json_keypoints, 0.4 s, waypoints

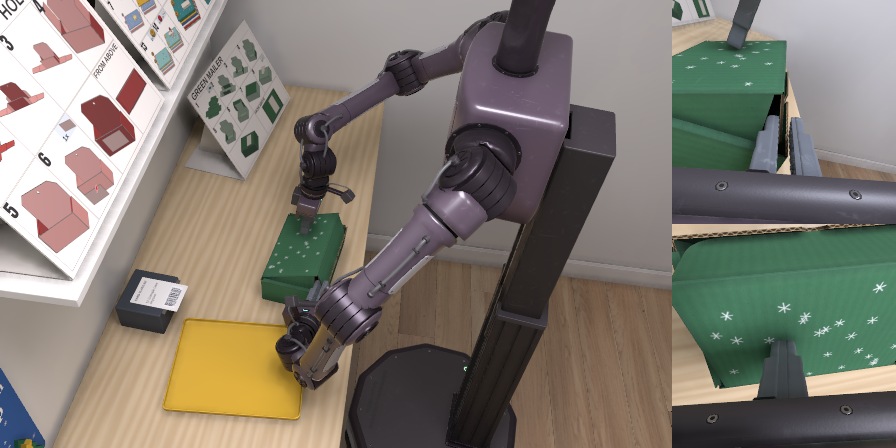R 439 -39 117, 10 12 -99, -4 99 12, 0. L 353 106 93, -1 -99 -13, -96 -3 27, 9. Base. Camera 121 1046 1349, 15 -67 -73, -96 -27 5
{"right": {"points": [426.2, -53.9, 235.6, 439.0, -49.0, 116.0, 438.1, -29.2, 118.4]}, "left": {"points": [353.7, 224.6, 109.6, 338.8, 105.2, 97.4, 367.1, 106.1, 89.5]}, "base": [0.0, 0.0, 0.000]}

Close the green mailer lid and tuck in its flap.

{"right": {"points": [421.1, -53.5, 217.8, 434.2, -48.5, 98.3, 433.3, -28.7, 100.7]}, "left": {"points": [357.7, 273.8, 153.8, 340.6, 154.4, 142.5, 372.7, 155.3, 133.5]}, "base": [0.0, -0.1, 0.000]}
